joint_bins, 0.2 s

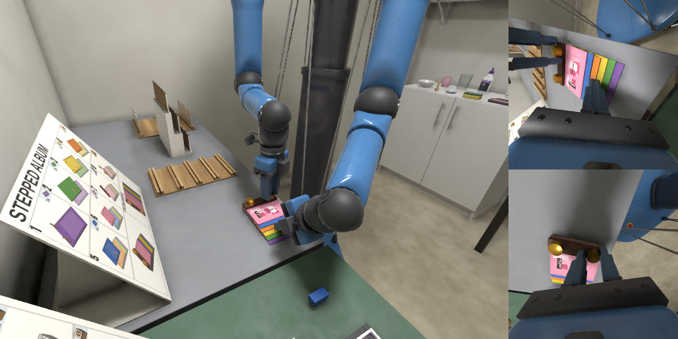R joints -44 -3 98 0 -95 -41, 325 18 42, 0 0 -100, -99 10 0, 28. L joints 2 11 66 38 -101 -32, 409 96 22, -34 -61 -72, 36 62 -70, 0. Torso joints 732. Base. Camera 858 277 458, -75 -44 -50, -52 86 2

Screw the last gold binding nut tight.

128 128 128 128 129 128 24 128 128 128 128 128 128 0 128 128 128 128
